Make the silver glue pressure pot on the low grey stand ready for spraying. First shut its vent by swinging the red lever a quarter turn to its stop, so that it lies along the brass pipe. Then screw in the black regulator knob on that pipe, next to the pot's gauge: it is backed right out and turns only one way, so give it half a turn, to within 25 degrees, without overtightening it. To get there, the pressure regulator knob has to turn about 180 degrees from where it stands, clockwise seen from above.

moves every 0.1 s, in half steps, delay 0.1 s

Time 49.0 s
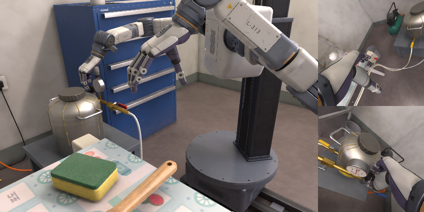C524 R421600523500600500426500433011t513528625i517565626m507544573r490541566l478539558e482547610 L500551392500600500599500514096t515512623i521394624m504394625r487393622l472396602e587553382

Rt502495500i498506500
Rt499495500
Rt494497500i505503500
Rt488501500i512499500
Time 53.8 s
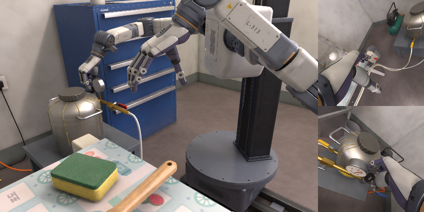C524 R421600523500600501425501434005t498532624i530559625m507544573r490541566l478539558e482547610 L500551392500600500599500514096t515512623i521394624m504394625r487393622l472396602e587553382

Rt510507500i496494499
hold
hold
Ri497495498
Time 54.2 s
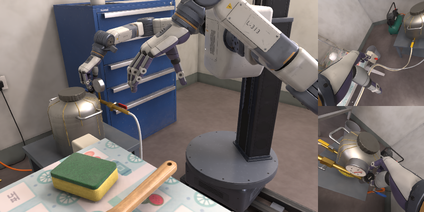C524 R421600524500600501425501434004t500532625i529558625m507544573r490541566l478539558e482547610 L499551392500600500599500514096t515512623i521394624m504394625r487393622l472396602e587553382

hold
hold
hold
hold
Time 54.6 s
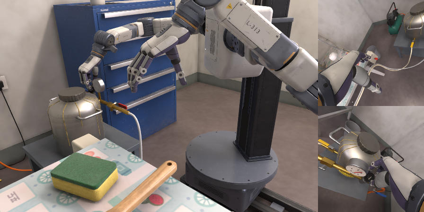C524 R421600523500600501425501434004t500532625i528558625m507544573r490541566l478539558e482547610 L500551392500600500599500514096t515512623i521394624m504394625r487393622l472396602e587553382

Ri497496499
Rt506509499i497495498
Rt502504500i500499500
Rt498499500i504504500
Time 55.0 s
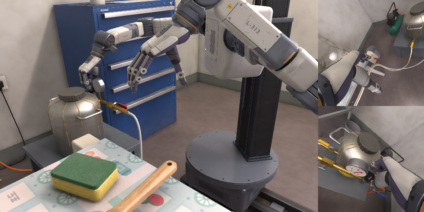C524 R421600523500600501425501433005t499532624i528559625m507544573r490541566l478539558e482547610 L500551392500600500599500514096t515512623i521394624m504394625r487393622l472396602e587553382

Rt499498500i504506500
Rt503496500i500508500
Rt509493500i492508500
Rt515493500i487507500
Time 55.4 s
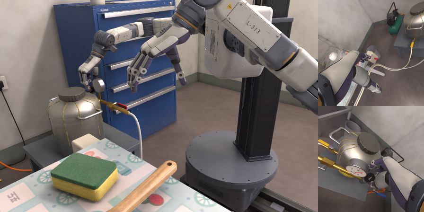C524 R421600523500600501425501434012t499528624i530566625m507544573r490541566l478539558e482547610 L500551392500600500599500514096t515512623i521394624m504394625r487393622l472396602e587553382

Rt514495500i487504500
Rt499501500i501500500
Rt502499500i497500500m499499501r500499500l500500501
Rt503499500
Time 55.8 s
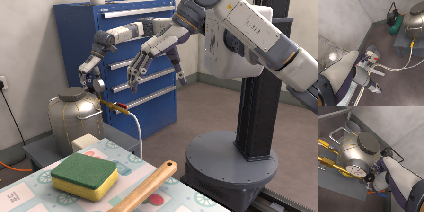C524 R421600523500600501425501434019t510524625i520571625m507544573r490541566l478539558e482547610 L500551392500600500599500514096t515512623i521394624m504394625r487393622l472396602e587553382

Rt505494500i496505500
Rt502492500i499507500
hold
hold
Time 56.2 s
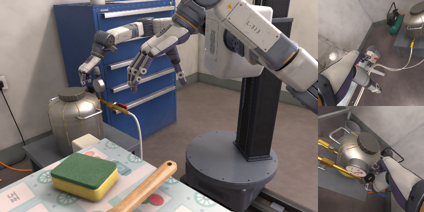C524 R421600523500600501425501434028t515517625i515577625m506544574r490540566l478539559e482547610 L500551392500600500599500514096t515512623i521394624m504394625r487393622l472396602e587553382

hold
hold
R500496500t500498500i499502500
R500482500500502500500
R500466500500506500500t500497500i500503500e501476504
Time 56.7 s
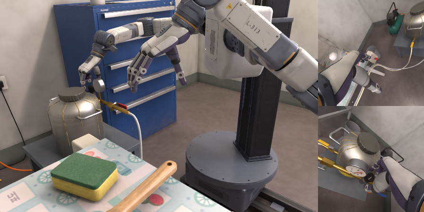C524 R421599523500600501425501434032t515514625i515579625m506544574r490540566l478539559e482547610 L499551392500600500599500514096t515512623i521394624m504394625r487393622l472396602e587553382

R501454502500506500500
R503446503500506500500t500496500i500504500
R503444505500508500500
R506444509500508500500t500495500i500505500
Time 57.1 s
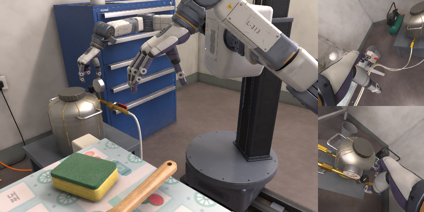C524 R421587524500600500421500438038t515510625i515584625m506544574r490540566l478539559e482540611 L499551392500600500599500514096t515512623i521394624m504394625r487393622l472396602e588553382

R509444510500508500500
R511442511500510500500t500494500i500505500
R514448515500510500500i500504500
R519452518500508500500t500494500i500505500
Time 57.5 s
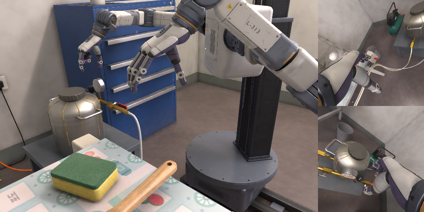C524 R423576526500600500418500443046t515505625i515589625m506544574r490540566l478539559e483536612 L500551392500600500599500514096t515512623i521394624m504394625r487393622l472396602e588553382

R525458522499508498500i500504500
R530464525501510498500t500495500i500505500
R535470528502508499500
R537476529500508500500t500496500i500504500
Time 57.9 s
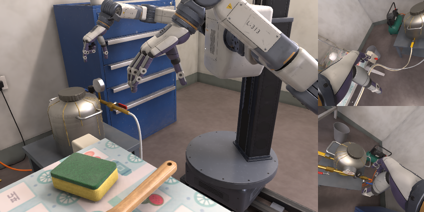C524 R429567531500600500414500449055t515499625i515595625m506544574r490540566l478539559e486531617 L499551392500600500599500514096t515512623i521394624m504394625r487393622l472396602e588553382

R535482530500508500500
R535486528500506500500t500497500i500503500
R532490525499506498500
R527492524
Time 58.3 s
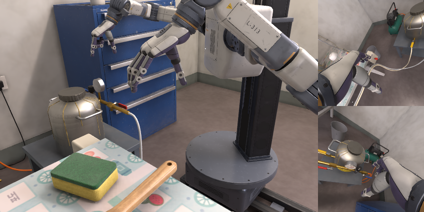C524 R437563538500600500411500454062t514494625i515599625m506544574r490540566l478539559e491529624 L500551392500600500599500514096t515512623i521394624m504394625r487393622l472396602e588553382

R514496515502502499500
hold
hold
hold
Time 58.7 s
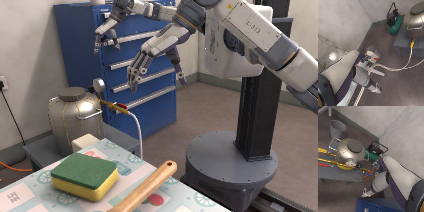C524 R440562540500600501410500455062t514494625i515599625m506544574r490540566l478539559e493529627 L500551392500600500599500514096t515512623i521394624m504394625r487393622l472396602e588553382

hold
hold
hold
hold
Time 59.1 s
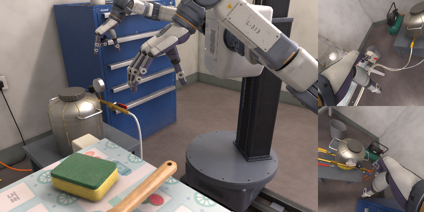C524 R440563540500600501411500455062t514494625i515599625m506544574r490540566l478539559e493529627 L500551392500600500599500514096t515512623i521394624m504394625r487393622l472396602e588553382

hold
hold
hold
hold
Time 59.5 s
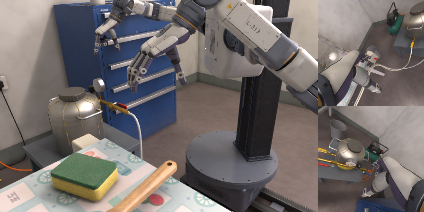C524 R440563540500600501411500455062t514494625i515599625m506544574r490540566l478539559e493529627 L500551392500600500599500514096t515512623i521394624m504394625r487393622l472396602e588553382

done
